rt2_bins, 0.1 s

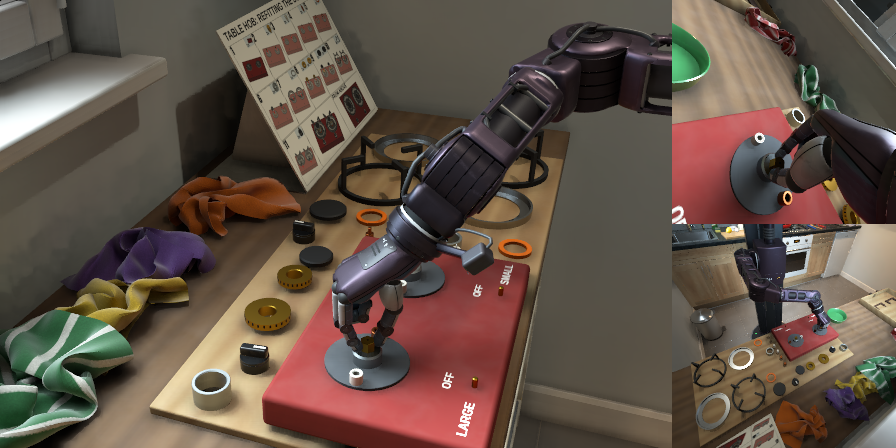R 493 187 87, 0 0 -100, 76 65 0, 6, tips 10 25 104, 14 48 105, 5 38 58, -8 35 52, -18 34 47. Base. Camera 202 756 586, 44 -76 -49, -87 -50 0

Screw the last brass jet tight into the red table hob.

0 128 128 128 128 128 128 221 126 128 128 130 128 128 128 128 128 128 128 128 128 128 128 128 128 128
